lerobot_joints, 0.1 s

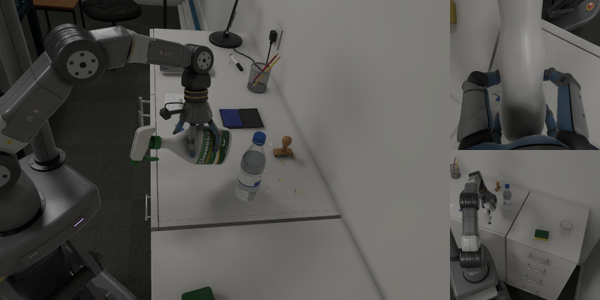R joints -70 40 69 -19 78 -41, 243 393 126, 26 -21 -94, -39 87 -30, 70, tips 0 -42 123, 36 0 123, 0 41 123, -48 0 123. Torso joints 201. Camera 635 -148 723, -37 65 -66, 81 58 12
{"j1.pos": -69.6, "j2.pos": 39.9, "j3.pos": 69.4, "j4.pos": -18.8, "j5.pos": 77.8, "j6.pos": -40.6, "grip.pos": 55, "thumb_x.pos": 0.0, "thumb_y.pos": -42.2, "thumb_z.pos": 122.6, "index_x.pos": 36.3, "index_y.pos": 0.0, "index_z.pos": 122.9, "middle_x.pos": 0.0, "middle_y.pos": 41.1, "middle_z.pos": 122.6, "ring_x.pos": -48.1, "ring_y.pos": 0.0, "ring_z.pos": 123.1, "t1.pos": 201.0}

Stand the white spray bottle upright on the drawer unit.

{"j1.pos": -69.3, "j2.pos": 39.7, "j3.pos": 70.9, "j4.pos": -23.1, "j5.pos": 80.9, "j6.pos": -46.9, "grip.pos": 44, "thumb_x.pos": 0.0, "thumb_y.pos": -10.6, "thumb_z.pos": 111.0, "index_x.pos": -7.7, "index_y.pos": -3.0, "index_z.pos": 98.9, "middle_x.pos": 4.0, "middle_y.pos": -1.9, "middle_z.pos": 103.6, "ring_x.pos": -2.1, "ring_y.pos": -3.5, "ring_z.pos": 107.1, "t1.pos": 201.1}
